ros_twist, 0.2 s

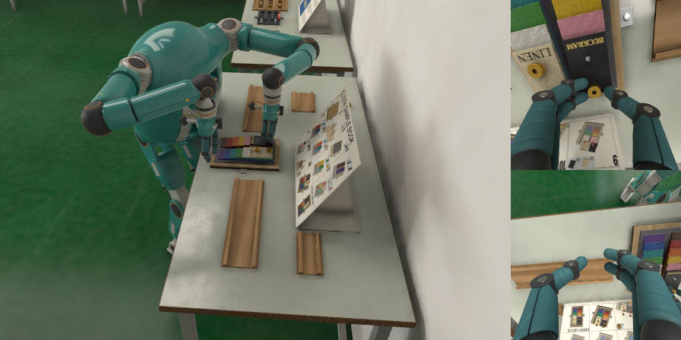R 433 -246 997, 0 1 -100, -57 82 0, 23, tips 0 -21 145, 12 19 146, -12 20 147. L 440 51 911, 0 0 -100, -39 92 0, 22, tips 0 20 146, 12 -19 147, -12 -19 147. Base. Camera 1231 -956 1813, -50 58 -64, 75 66 1

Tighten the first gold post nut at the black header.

right_twist: {linear: {x: 0.000, y: 0.000, z: 0.000}, angular: {x: 0.00, y: 0.00, z: 0.00}}
right_gripper: {position: 0.024}
right_thumb: {thumb_x: 0.000, thumb_y: 0.000, thumb_z: 0.000}
right_index: {index_x: 0.000, index_y: 0.000, index_z: 0.000}
right_middle: {middle_x: 0.000, middle_y: 0.000, middle_z: 0.000}
left_twist: {linear: {x: 0.000, y: 0.000, z: 0.000}, angular: {x: 0.00, y: 0.00, z: 0.00}}
left_gripper: {position: 0.022}
left_thumb: {thumb_x: 0.000, thumb_y: 0.000, thumb_z: 0.000}
left_index: {index_x: 0.000, index_y: 0.000, index_z: 0.000}
left_middle: {middle_x: 0.000, middle_y: 0.000, middle_z: 0.000}
cmd_vel: {linear: {x: 0.000, y: 0.000}, angular: {z: 0.00}}
